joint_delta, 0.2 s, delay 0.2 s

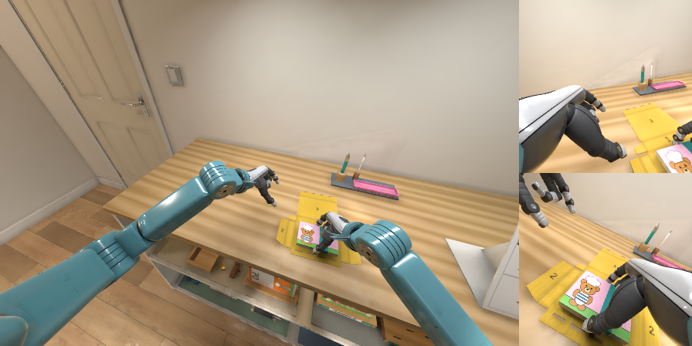R joints 31 25 -36 118 20 -79 58, 494 -93 22, 3 37 -93, 100 -8 0, 53, tips 17 0 125, 15 91 125, 6 45 63. L joints 48 28 -42 109 32 -63 64, 569 54 113, 14 -58 -80, -99 -3 -14, 49, tips 15 -3 124, 15 -91 125, 6 -44 74. Torso joints 289. Base. Head 12 38. Camera 160 18 506, 77 16 -62, 21 -98 0

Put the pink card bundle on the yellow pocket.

R495500498496496509499501t500499500i500501500m500500500 L500500500500500500500499t500500500i500500500m500500500 B500500500 E499500
